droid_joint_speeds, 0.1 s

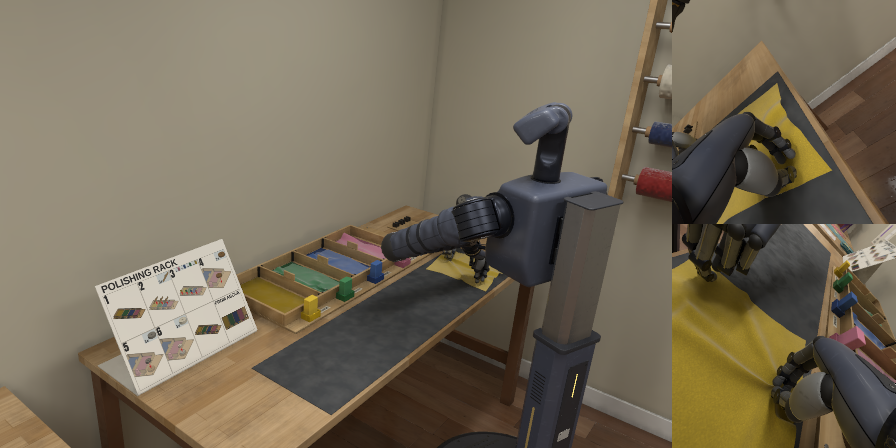R joints 56 23 -55 48 91 -85 -97, 581 -172 17, 1 1 -100, -34 94 0, 0, tips 18 38 122, 22 52 123, 6 44 123, -10 43 56, -22 42 51. L joints 56 12 -93 100 41 -53 25, 380 -141 26, 0 0 -100, -34 94 0, 8, tips 15 -35 124, 24 -58 125, 6 -59 126, -10 -41 66, -21 -39 59. Torso joints 732. Base. Camera -1022 1304 1009, 80 -47 -38, -50 -87 4

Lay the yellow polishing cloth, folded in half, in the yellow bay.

[0.00, 0.00, 0.00, 0.01, 0.00, 0.00, 0.00, 1.00, 0.000, 0.000, 0.000, 0.000, 0.000, 0.000, 0.000, 0.000, 0.000, 0.000, 0.000, 0.000, 0.000, 0.000, 0.000, 0.06, -0.08, 0.04, -0.06, 0.08, -0.04, -0.02, 0.65, 0.000, 0.090, 0.000, 0.000, -0.080, 0.000, 0.000, -0.080, 0.000, 0.000, 0.000, 0.000, 0.000, 0.000, 0.000, 0.000, 0.000, 0.000, 0.00]
